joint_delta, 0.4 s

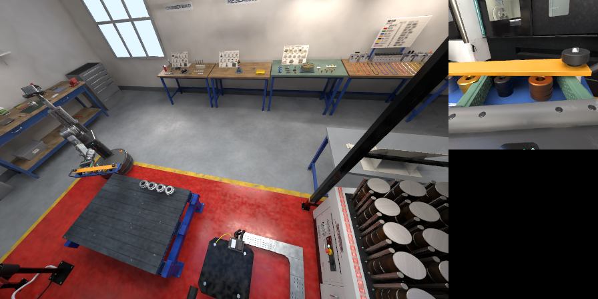R joints -7 73 41 -127 38 -46, 990 40 210, 92 -39 3, -39 -92 -1, 97. Torso joints 416. Base. Camera 2565 663 1317, -53 35 -77, 65 75 -11

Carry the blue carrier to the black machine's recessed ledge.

R501506483468528598505 T501 B511486500
